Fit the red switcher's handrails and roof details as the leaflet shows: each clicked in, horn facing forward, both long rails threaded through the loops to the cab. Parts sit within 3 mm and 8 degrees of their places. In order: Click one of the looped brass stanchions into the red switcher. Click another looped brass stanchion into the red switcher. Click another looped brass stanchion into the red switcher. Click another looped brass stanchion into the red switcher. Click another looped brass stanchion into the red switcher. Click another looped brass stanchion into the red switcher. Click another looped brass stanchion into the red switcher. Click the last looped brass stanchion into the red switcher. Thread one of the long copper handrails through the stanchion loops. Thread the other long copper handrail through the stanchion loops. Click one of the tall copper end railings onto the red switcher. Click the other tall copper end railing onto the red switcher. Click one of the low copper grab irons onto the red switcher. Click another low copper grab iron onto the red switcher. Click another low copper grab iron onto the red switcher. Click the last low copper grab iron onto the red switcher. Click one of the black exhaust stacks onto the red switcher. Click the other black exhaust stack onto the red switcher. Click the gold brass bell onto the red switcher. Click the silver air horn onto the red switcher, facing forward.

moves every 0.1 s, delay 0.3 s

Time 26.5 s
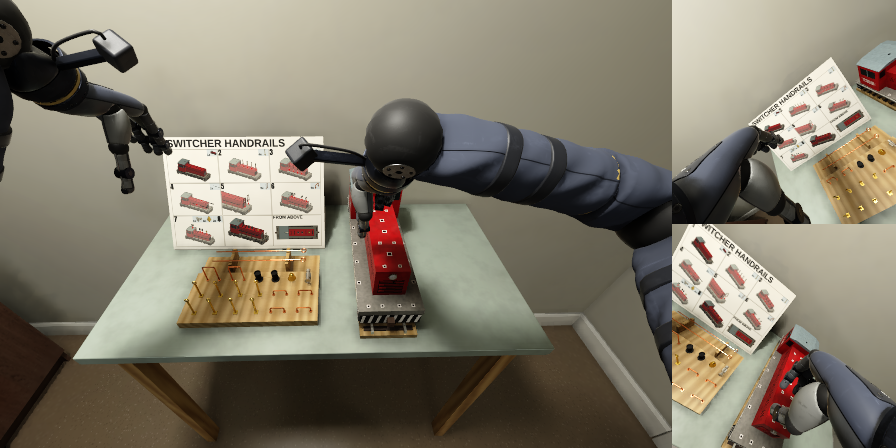C541 R507580340497600500498500600013t515527625i515566625m506544574r490540566l479539560e589549309 L424555349500600500502500400096t515512623i521394624m504394625r487393622l472396602e386568291

R478513498500500503500t500501500i500499500
R477514498500500504500
R477515498500500504500t500502500i500498500
R476515498500500504500t500501500
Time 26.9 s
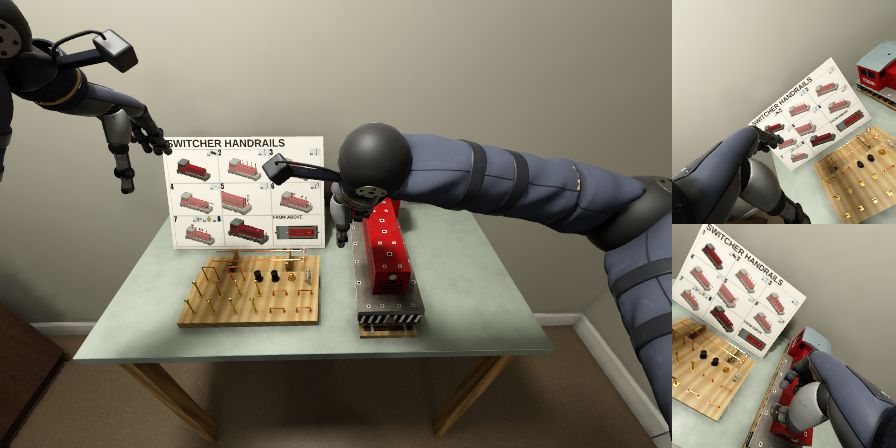C541 R498585339492600500498500600011t515528624i515565625m506544574r490540566l479539560e582552312 L424555349500600500502500400096t515512623i521394624m504394625r487393622l472396602e386568291

R475515497500500504500t500503499i500497499
R474515497500500504500t500501500i500499500
R475516497500500504500t500502500i500498500
R475516497500500504500t500508498i501493498m500500498r500500499l500500499
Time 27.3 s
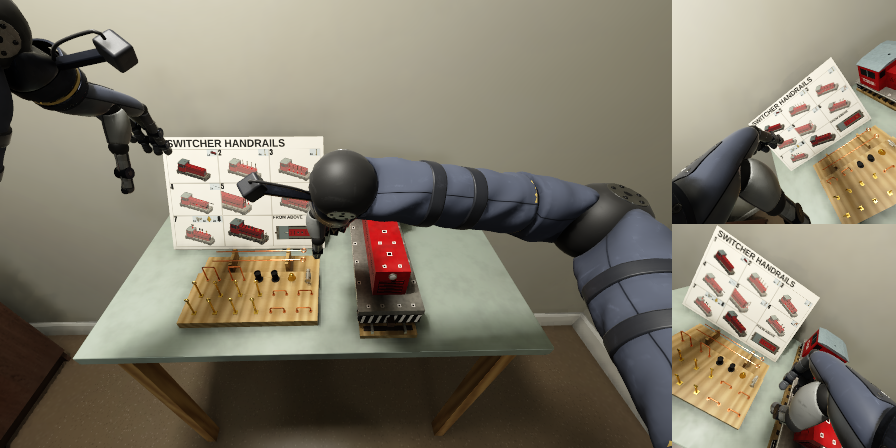C541 R486592338486599499498500600008t515530624i516563625m506544574r490540566l479539560e575557314 L424555349500600500502500400096t515512623i521394624m504394625r487393622l472396602e386568291

R475516497501500505500t500502500i500499500m500500499r499500500l501500500
R476516497500500505500t499499500m500500501
R476515498500500504500t500498501m500500501r500500501
R476515498500500504500t500506499i500495499m500500499r500500499l500500499e481514500
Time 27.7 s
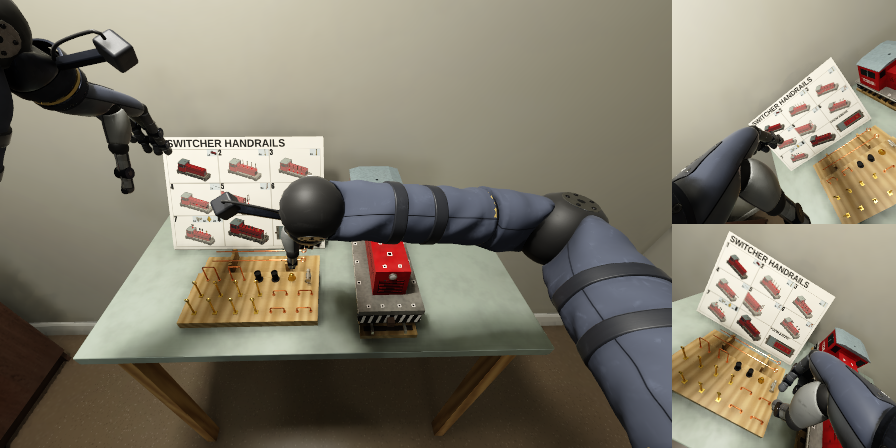C541 R476598337481598500498500600001t515535623i516559624m506544573r490540566l479539559e567561316 L424555349500600500502500400096t515512623i521394624m504394625r487393622l472396602e386568291

R477515498t500501500i500499500m499500500r501500500l499500500e483515499
R481518497500500502500t500499500m500500501l500500501
R484520498m500500501r500500501l500500501
R486520499
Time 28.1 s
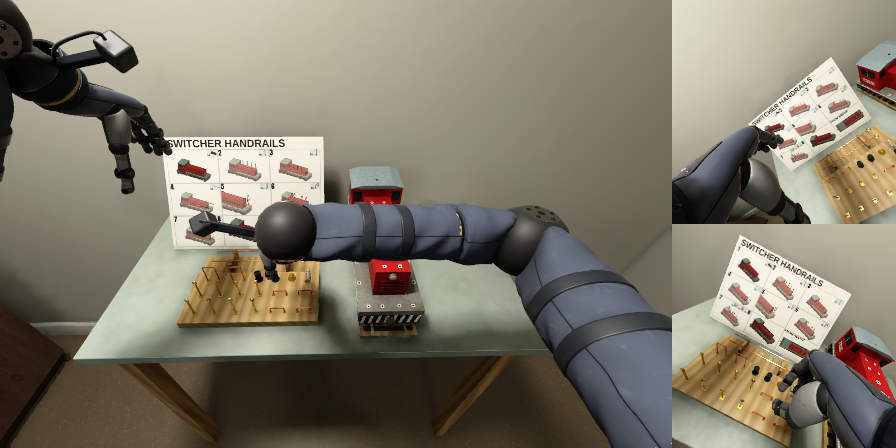C541 R466605337475597499498500600000t515536624i516559625m506543573r490540565l479539559e559568316 L424556349500600500502500400096t515512623i521394624m504394625r487393622l472396602e386569291

R488519499t500501500i500499500
R489518499t501507498i501494498m500500498r500500498l501500498
R490516499t500501500i500499500m500500499r500500499l501500499
R491513498t501506498i501494498m500500499r500500499l500500499
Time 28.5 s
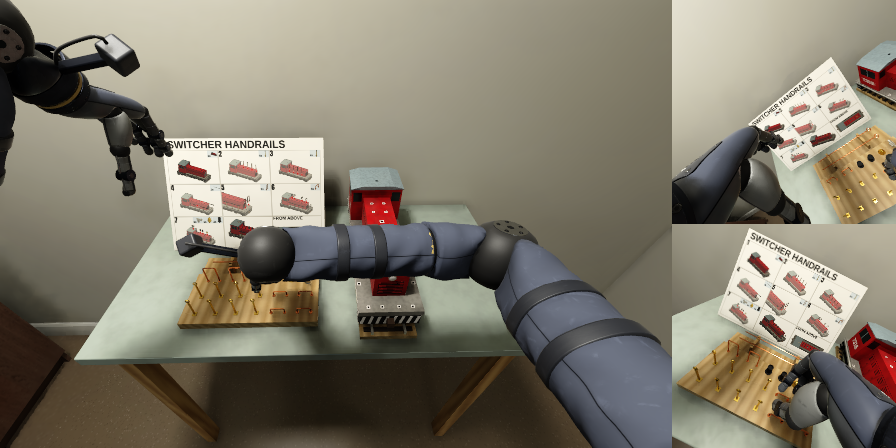C541 R459614336475597499498501600003t515534624i516560625m506543574r490540566l478539560e553572315 L424556349500600500502500400096t515512623i521394624m504394625r487393622l472396602e386569291

R493510499t501510496i502490496m500500497r500500497l500500498
Rt500498501i500501501m500500501r500500501l500500501
Rt500501500i500499500m500500501r500501500l501500500
R501500500t499494502i498506502m500500502r500500502l500500502
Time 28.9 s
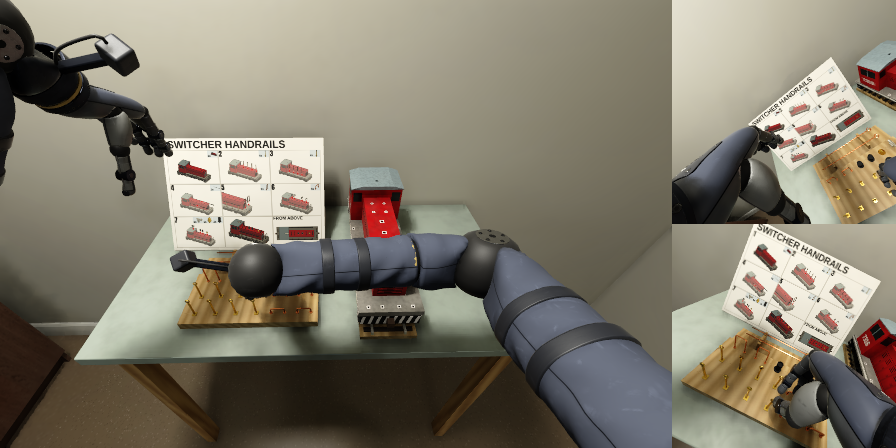C541 R455621335475597499498500600000t516541622i517553623m506544572r490540564l479539558e549575314 L424556349500600500502500400096t515512623i521394624m504394625r487393622l472396602e386569291

Rm500500501
R500501500501500500500t499489501i498511501
R500502499503500497500t500492501
R500503499504500495500
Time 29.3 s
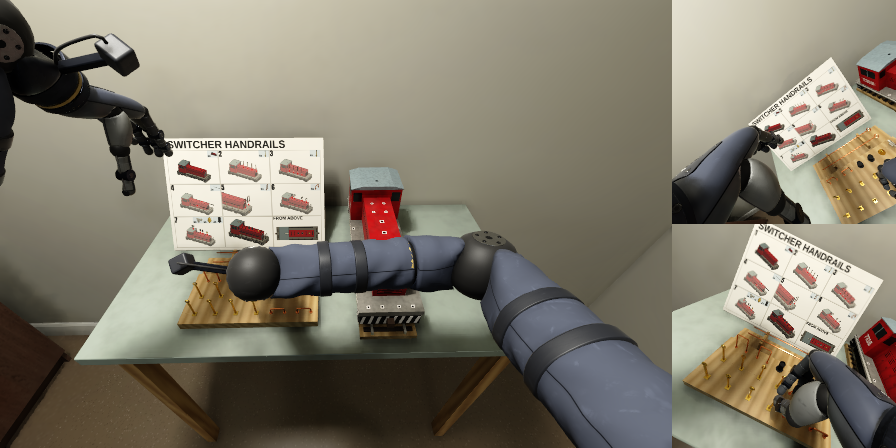C541 R455621336475597499498500600000t515536624i516558625m506544574r490540566l479539560e549575314 L424556349500600500502500400096t515512623i521394624m504394625r487393622l472396602e386569291

R499503499505500494500
R499503499504500495500
R500504499
R500504499
